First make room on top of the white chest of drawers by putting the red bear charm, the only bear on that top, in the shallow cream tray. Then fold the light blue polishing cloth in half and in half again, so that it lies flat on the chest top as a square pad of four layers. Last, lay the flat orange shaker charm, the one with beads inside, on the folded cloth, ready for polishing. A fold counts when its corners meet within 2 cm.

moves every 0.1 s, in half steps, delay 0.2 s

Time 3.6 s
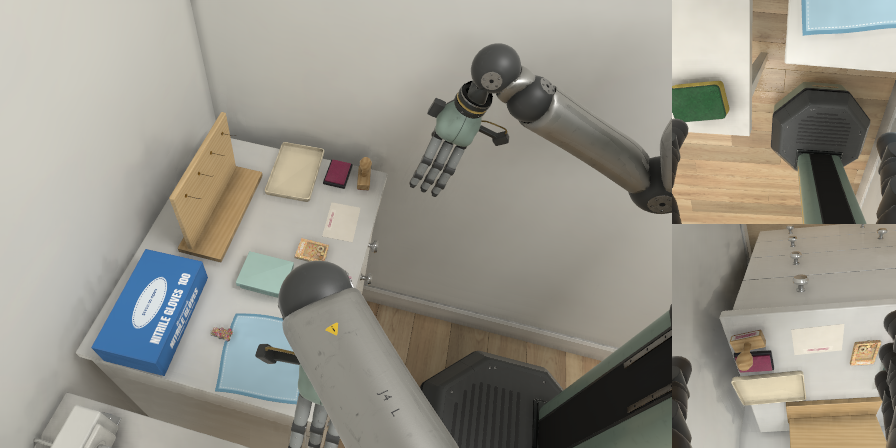C553 R554674425475597507475500403126t500425645i523574647m500574647r477574647e647654394 L505678309500600500524500597126t500576645i523398629m500426647r477398629e532586245

L480490543510478510500
L475486554514474512500e496514515
L470482563518468514500e498520517
L469480568521464514500e497520520
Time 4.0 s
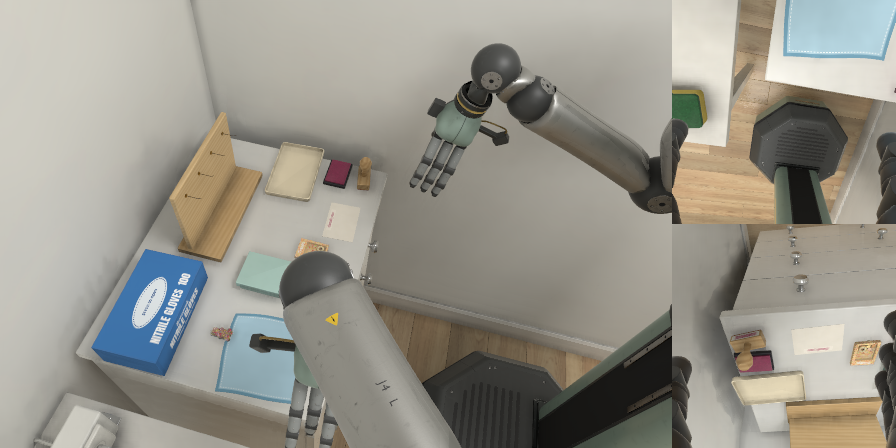C553 R554674425475597507475500403126t500425645i523574647m500574647r477574647e647654394 L501677317494600506512495599126t500576645i523398629m500426647r477398629e531587247

L465472576524458515500e495518524
L461466582530452513500e496520525
L459460586534446512500e496520525
L459454586537444510500e498524527
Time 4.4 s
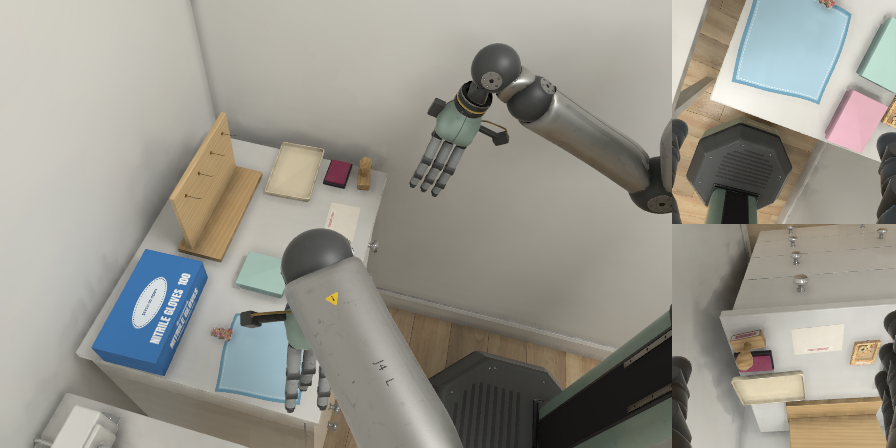C553 R554674425475597507475500403126t500425645i523574647m500574647r477574647e647654394 L494673330482597516490482598126t500576645i523398629m500426647r477398629e531591252

L458446587543440508500e499526528
L456438585548436504500e501530532
L456432581553432500500e502532533
L455428574558428497500e504532532
